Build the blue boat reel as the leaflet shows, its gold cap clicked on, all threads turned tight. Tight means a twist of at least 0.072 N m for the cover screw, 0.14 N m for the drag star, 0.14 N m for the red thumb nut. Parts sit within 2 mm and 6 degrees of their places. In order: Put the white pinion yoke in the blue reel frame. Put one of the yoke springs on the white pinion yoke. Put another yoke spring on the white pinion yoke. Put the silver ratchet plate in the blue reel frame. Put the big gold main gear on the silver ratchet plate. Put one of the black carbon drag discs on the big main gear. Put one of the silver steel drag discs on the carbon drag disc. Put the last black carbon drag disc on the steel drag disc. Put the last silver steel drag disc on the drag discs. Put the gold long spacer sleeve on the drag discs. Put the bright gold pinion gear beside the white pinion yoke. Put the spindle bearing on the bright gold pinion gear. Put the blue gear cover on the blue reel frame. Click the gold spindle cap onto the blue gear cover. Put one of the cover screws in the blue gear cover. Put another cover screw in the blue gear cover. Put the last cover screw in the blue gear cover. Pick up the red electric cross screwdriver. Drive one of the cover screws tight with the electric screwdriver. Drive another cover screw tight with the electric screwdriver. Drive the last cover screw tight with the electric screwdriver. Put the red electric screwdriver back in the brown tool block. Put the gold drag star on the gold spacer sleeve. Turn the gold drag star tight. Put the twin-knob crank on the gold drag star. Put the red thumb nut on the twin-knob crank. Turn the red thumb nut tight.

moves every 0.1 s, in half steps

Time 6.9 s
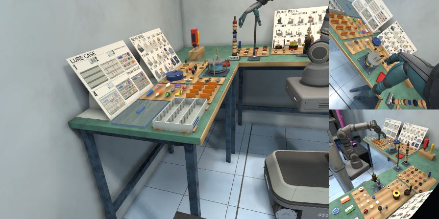C524 R616532586498600498404499528081t513490603i518589604m503589605e691501521

R498442501e500442500
R498442501e500442500
R498442501e500442500
R498442501e500442500
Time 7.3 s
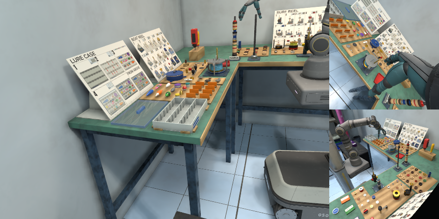C524 R616523586498600498404499528081t513490603i518589604m503589605e691492521

R498444501e500442500
R498444501e500442500
R498442501e500442500
R498442501e500442500
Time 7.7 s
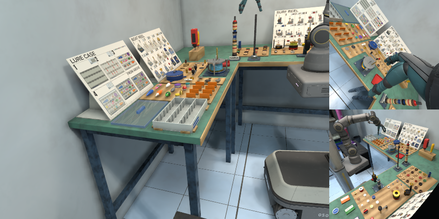C524 R615514586498600498404499528081t513490603i518589604m503589605e691483521

R498446501e500442500
R498456501e502442499
R498470501e502456499
hold
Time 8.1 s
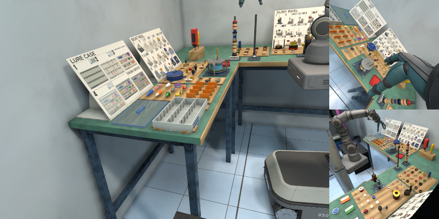C524 R615507586498600498404499528081t513490603i518589604m503589605e691474521

hold
hold
hold
hold
R499498503 B505493495
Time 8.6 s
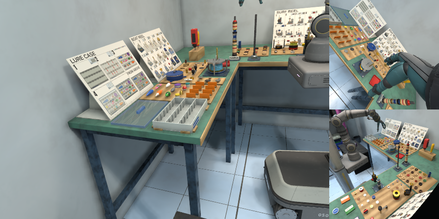C524 R615506586498600498404499528081t513490603i518589604m503589605e691473521

B514482486
B523470476
B530460469
B534454464
